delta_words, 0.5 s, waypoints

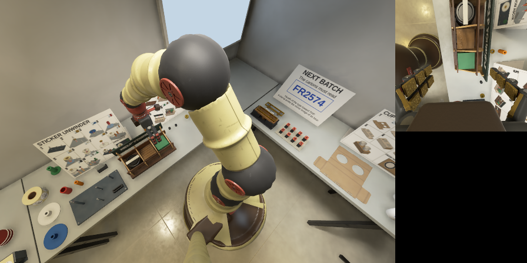R -252 692 401, -1 100 1, -62 -1 78, 131. Camera 977, 0 86 51, 100 0 0

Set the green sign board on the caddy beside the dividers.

done
